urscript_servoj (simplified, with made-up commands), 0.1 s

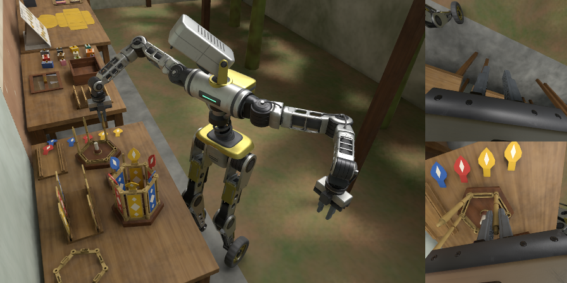R joints 36 102 -65 94 99 -62 -71, 279 -573 186, 0 0 -100, -89 45 0, 11. L joints 81 113 -73 94 94 -98 -33, 219 612 342, 0 0 -100, 26 97 0, 27. Torso joints 473. Base. Camera 1058 740 1233, -62 -46 -63, -63 77 5
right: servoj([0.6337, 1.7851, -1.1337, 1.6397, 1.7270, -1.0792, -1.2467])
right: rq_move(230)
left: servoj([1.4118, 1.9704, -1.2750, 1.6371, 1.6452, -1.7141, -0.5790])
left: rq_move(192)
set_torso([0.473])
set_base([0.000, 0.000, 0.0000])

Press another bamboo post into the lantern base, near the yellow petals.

right: servoj([0.6326, 1.7827, -1.1349, 1.6373, 1.7269, -1.0775, -1.2479])
right: rq_move(255)
set_base([0.000, 0.000, -0.0001])
